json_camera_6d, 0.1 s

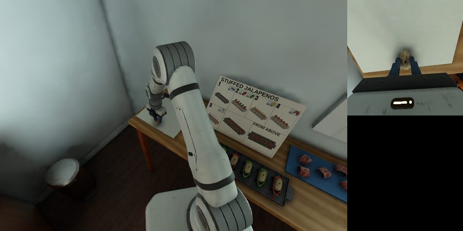R -97 28 928, 0 66 75, 80 45 -40, 26. Base. Head -9 48. Camera 1568, 0 -66 -75
{"arm": {"position": [-0.097, 0.028, 0.928], "rotation": [0.606, -0.596, 0.526, 0.795, 0.453, -0.403], "gripper": 0.026}, "base": [0.000, 0.000, 0.000], "head": [-0.160, 0.846]}

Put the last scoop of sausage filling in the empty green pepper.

{"arm": {"position": [-0.095, 0.014, 0.912], "rotation": [0.606, -0.597, 0.526, 0.795, 0.454, -0.402], "gripper": 0.022}, "base": [0.000, 0.000, 0.000], "head": [-0.160, 0.846]}
